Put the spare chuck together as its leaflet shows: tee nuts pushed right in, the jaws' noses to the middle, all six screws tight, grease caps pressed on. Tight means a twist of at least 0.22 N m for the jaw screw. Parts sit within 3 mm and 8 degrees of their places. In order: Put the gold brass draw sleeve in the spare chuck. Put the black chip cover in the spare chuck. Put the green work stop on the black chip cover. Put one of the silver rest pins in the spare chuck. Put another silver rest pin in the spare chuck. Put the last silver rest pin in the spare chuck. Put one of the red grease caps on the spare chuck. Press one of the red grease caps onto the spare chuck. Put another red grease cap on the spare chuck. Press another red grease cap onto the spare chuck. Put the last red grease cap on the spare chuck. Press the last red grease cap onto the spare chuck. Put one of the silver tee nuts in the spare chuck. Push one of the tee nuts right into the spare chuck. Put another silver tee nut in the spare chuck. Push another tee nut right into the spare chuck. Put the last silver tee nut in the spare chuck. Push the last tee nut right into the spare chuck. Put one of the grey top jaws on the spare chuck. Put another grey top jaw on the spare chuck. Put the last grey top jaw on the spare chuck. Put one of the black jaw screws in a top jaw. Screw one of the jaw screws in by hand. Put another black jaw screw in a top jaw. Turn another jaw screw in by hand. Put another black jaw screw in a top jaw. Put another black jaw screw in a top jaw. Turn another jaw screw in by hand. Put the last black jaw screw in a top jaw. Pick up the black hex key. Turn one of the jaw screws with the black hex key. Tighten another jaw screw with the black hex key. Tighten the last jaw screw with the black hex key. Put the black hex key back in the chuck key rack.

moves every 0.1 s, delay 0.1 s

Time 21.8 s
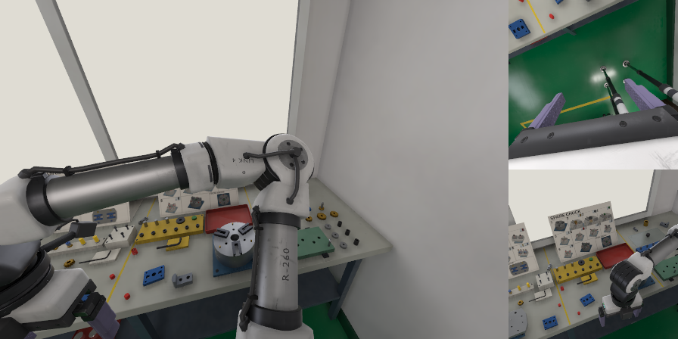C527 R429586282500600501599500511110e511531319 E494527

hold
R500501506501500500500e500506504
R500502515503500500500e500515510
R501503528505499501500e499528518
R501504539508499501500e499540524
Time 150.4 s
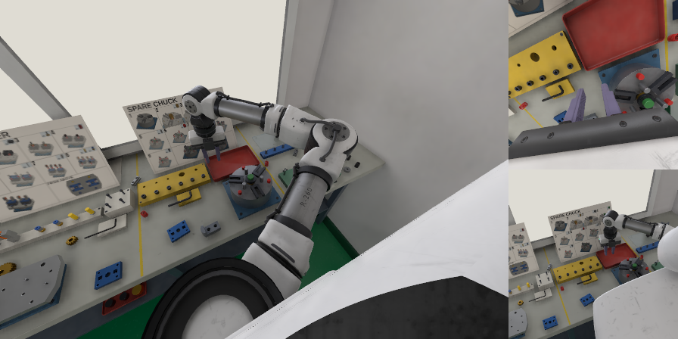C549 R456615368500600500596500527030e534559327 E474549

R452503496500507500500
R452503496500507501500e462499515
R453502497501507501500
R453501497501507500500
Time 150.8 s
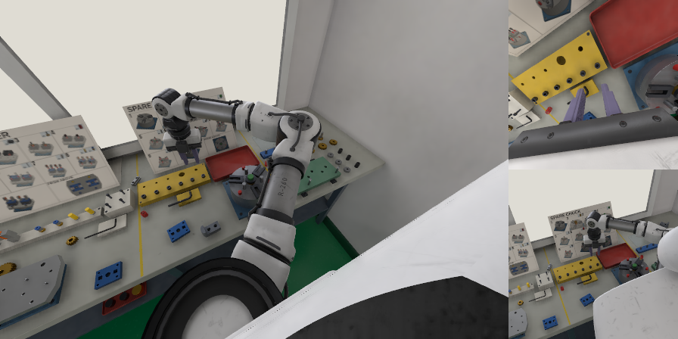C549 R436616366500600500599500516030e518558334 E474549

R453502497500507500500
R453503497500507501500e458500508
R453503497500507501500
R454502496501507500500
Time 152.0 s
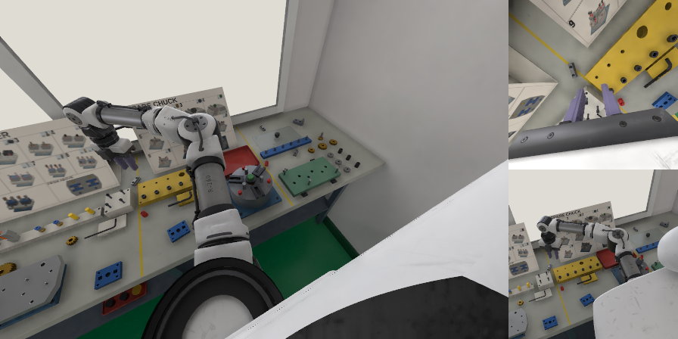C549 R379622363501600500599499485030e463565334 E474549

R480526504
R483529505
R485529505
R490522504
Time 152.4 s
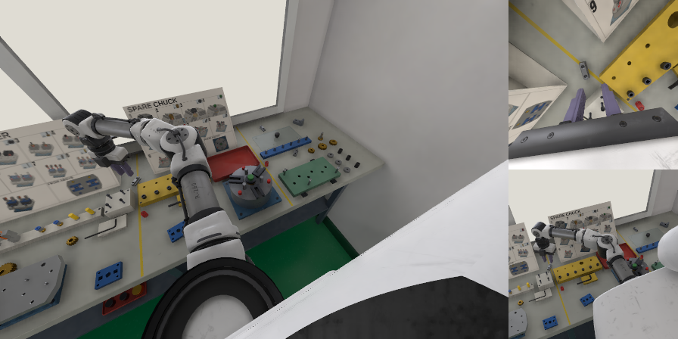C549 R370634364500600500599500484030e454572331 E474549

R494513503
R497505502
hold
hold
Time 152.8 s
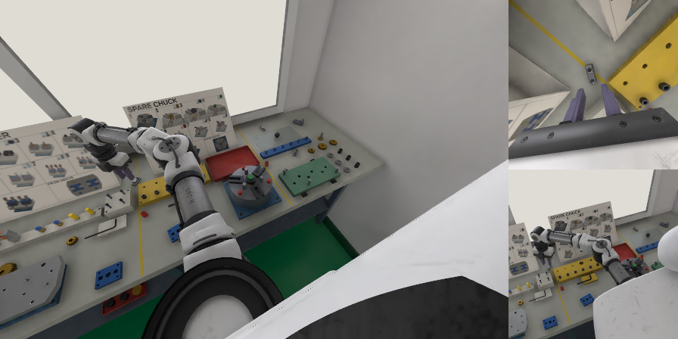C549 R368639365500600501599500484030e451575330 E474549

hold
R500506500500499500497
R500512500500499499507
R500516501e497504498
R500515501
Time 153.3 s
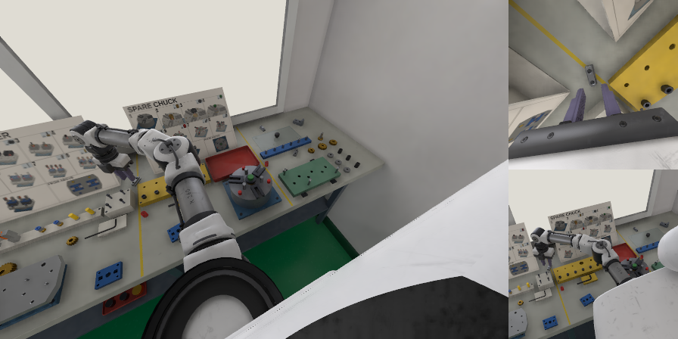C549 R368642365500600500599500485027e451576330 E474549

R500514500
R500513499
R500509500
R500506500
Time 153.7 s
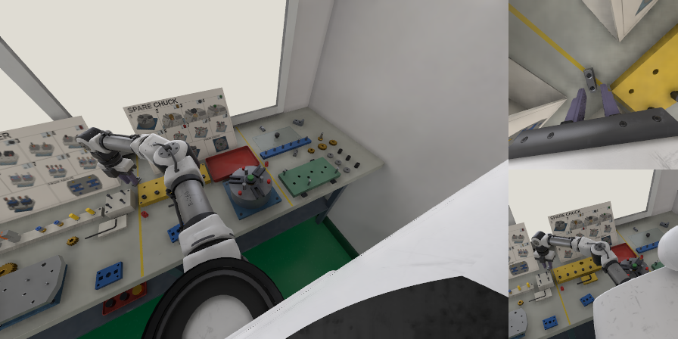C549 R368648365501600500599499485027e450579330 E474549

hold
hold
R499500501501500500473
hold
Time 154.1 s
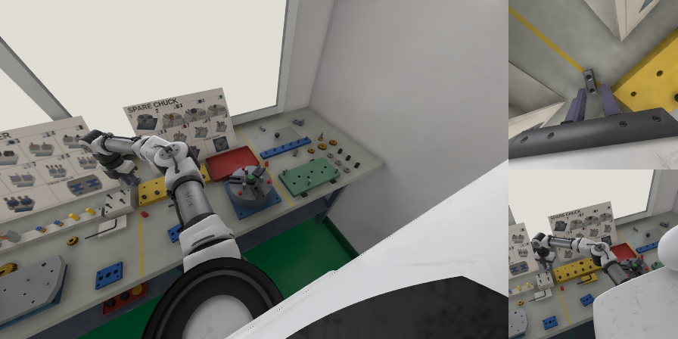C549 R368649366501600501599500485027e450579330 E474549

R500500500
hold
hold
hold
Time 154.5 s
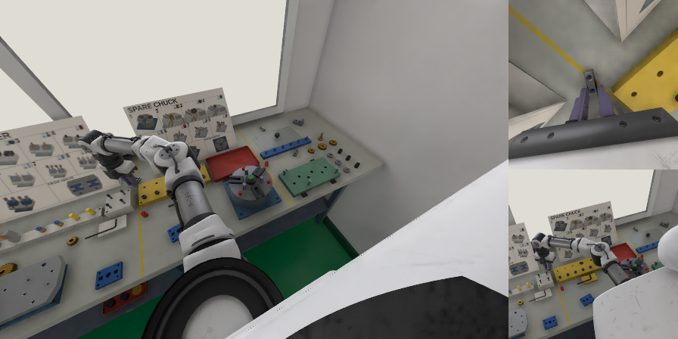C549 R368649366501600501599500485012e450579330 E474549

hold
hold
R500493499
R500484499
R500474499
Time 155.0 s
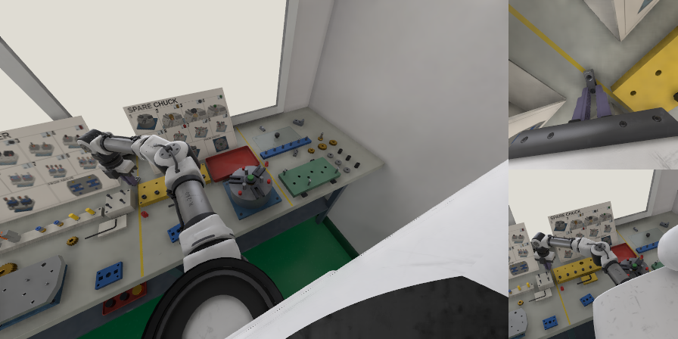C549 R368646365500600502599500485012e451578330 E474549

R501468498
R503466497
R506467496e509481504
R511471493499499500500
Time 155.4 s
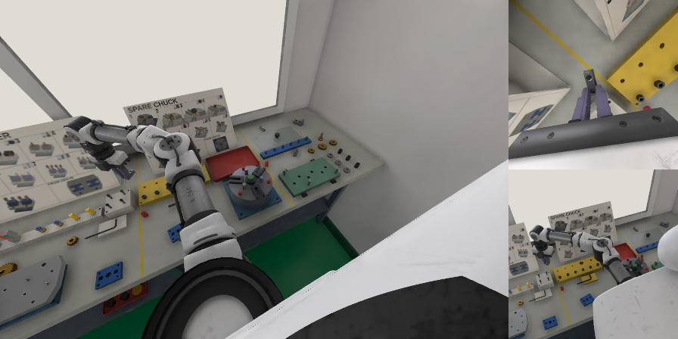C549 R369633364501600502599500485012e453572331 E474549

R516473489499497500500
R524477485500496500500e532484510
R530478481500495500500
R536482479499494500500
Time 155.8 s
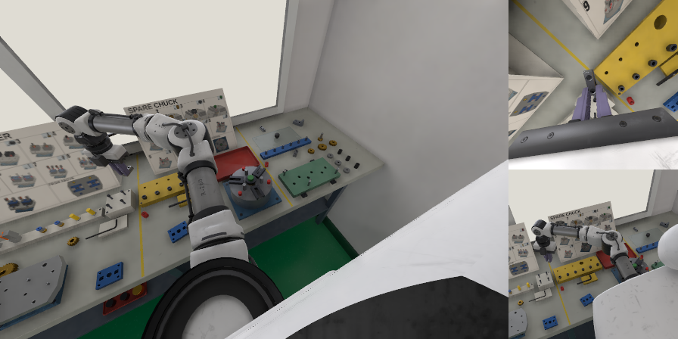C549 R380621357500600502600500492012e466564335 E474549

R538484479499494500500e543486508
R541488480499494499500
R542491481499494499500
R543494484499495500500
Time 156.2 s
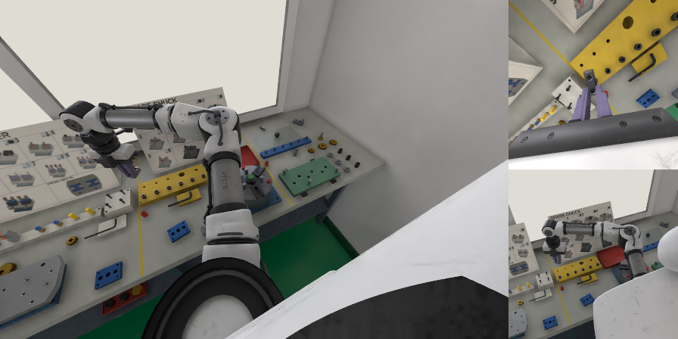C549 R395616350500600501600500499012e485559338 E474549

R544497487499495500500e545495500
R546497489499494500500
R547498490500494499500
R547499491500494499500
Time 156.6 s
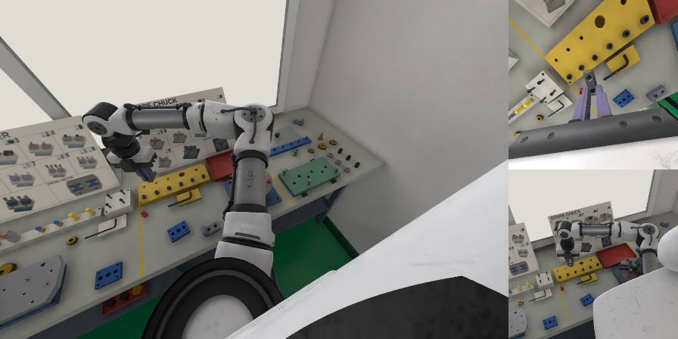C549 R414615344499600501600501507012e504558337 E474549

R546500491499494499500e545499491
R546500491499494500500
R546499491500495500500
R546499490500495500500
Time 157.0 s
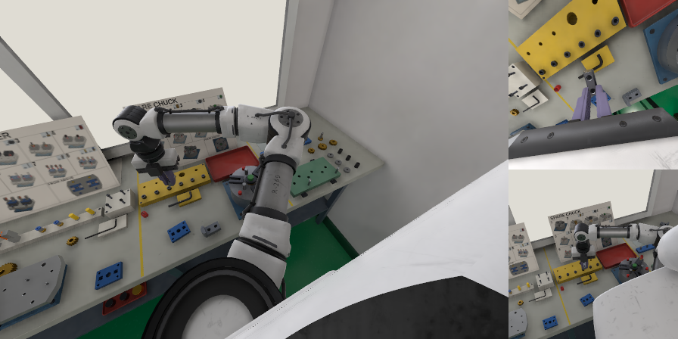C549 R433615340499600501599500516012e524559332 E474549

R546499490499494499500e544501480
R546499490499494499500
R546499491500494500500
R546499491500494500500e543504471
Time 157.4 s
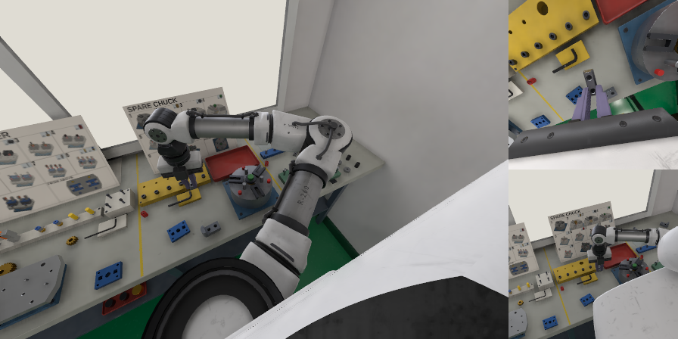C549 R452615336499600501597501524012e542560322 E474549

R546499491499494499500
R546499490499495499500
R546500490500495500500
R546499490500494500500e537507459
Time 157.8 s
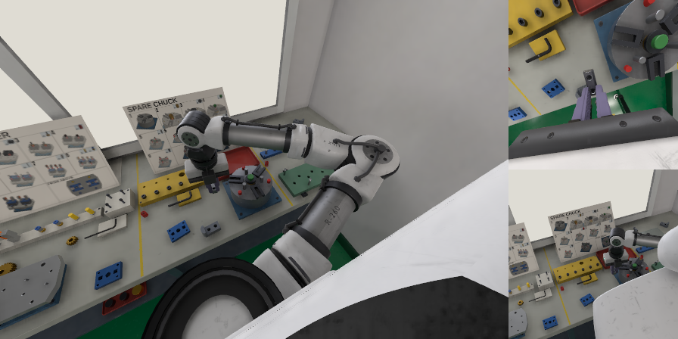C549 R472614332499600501595501532012e559563308 E474549

R547498490500494499500
R546499491500494499500
R545501491500495500500
R541504492500495500500e522511457
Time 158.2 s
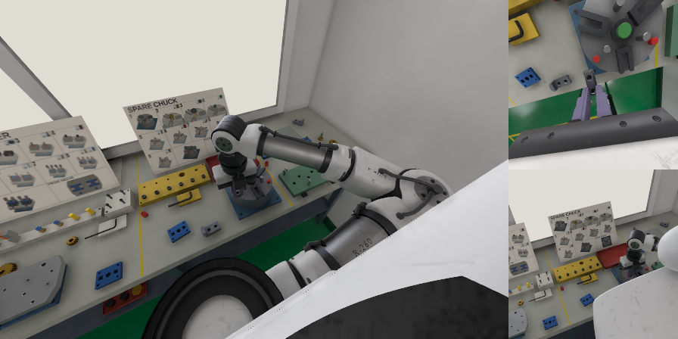C549 R491615328499600501592500540012e573568289 E474549

R536507494500495499500
R528511496
R521514498
R516516500
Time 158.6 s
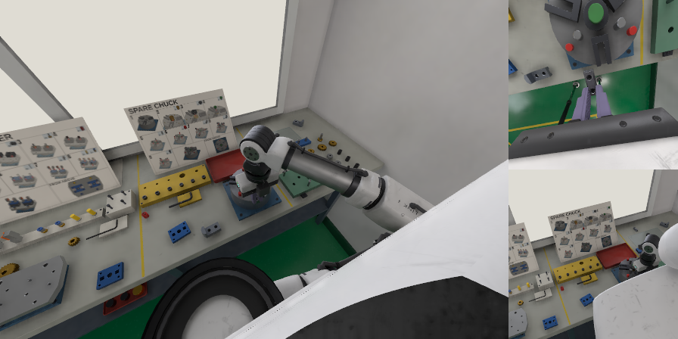C549 R504621326500600501590500544012e578574275 E474549

R513517501
R511519502500500500500
R510519502
R507515501
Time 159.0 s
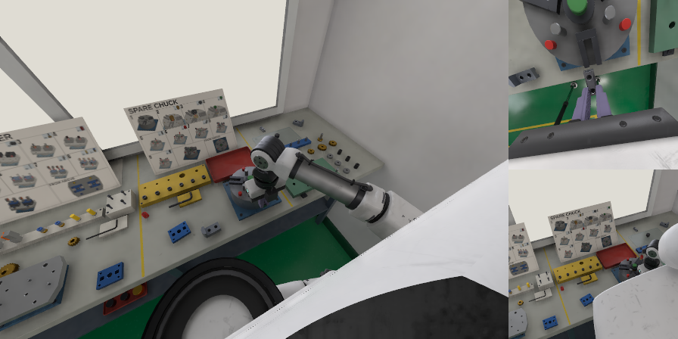C549 R509628326500600501590500544012e579579270 E474549

R505509501
hold
hold
hold
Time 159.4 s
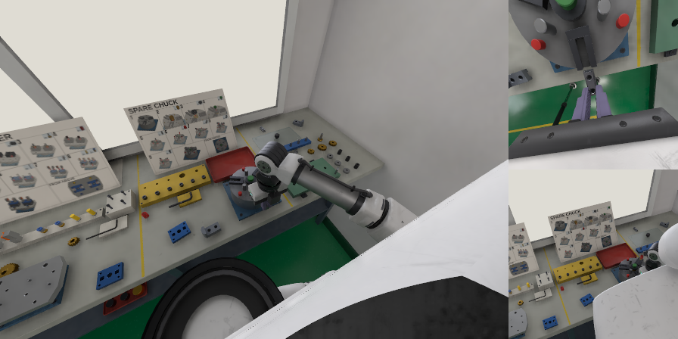C549 R510631327500600501590500544012e580580269 E474549

R499500501
R499501502
R499501502
R499500503
R498499503
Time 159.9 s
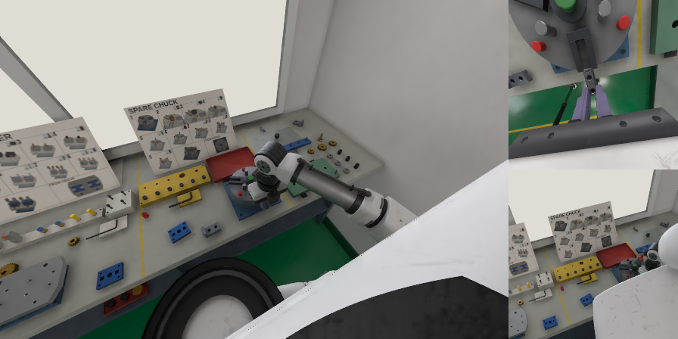C549 R510631327500600501590500544012e579580270 E474549

R498500504
R499500504
R499500503
R499500502
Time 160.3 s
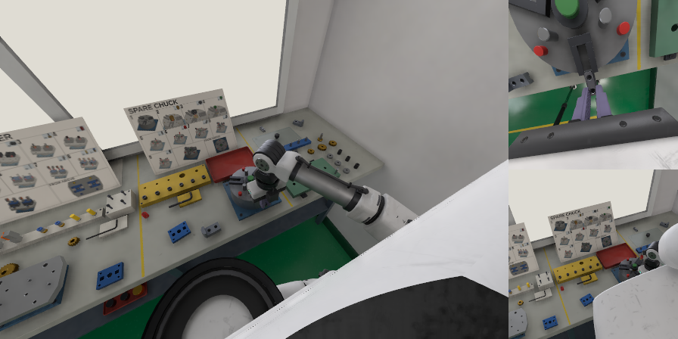C549 R509631329500600501590500544012e579580272 E474549

hold
hold
hold
R499500501
R498500503
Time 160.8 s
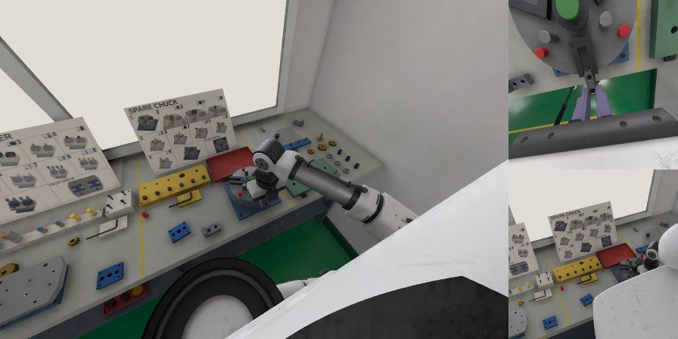C549 R509631329500600501590500544012e579580272 E474549

R497500505
R497500505
R497500505
R497500505
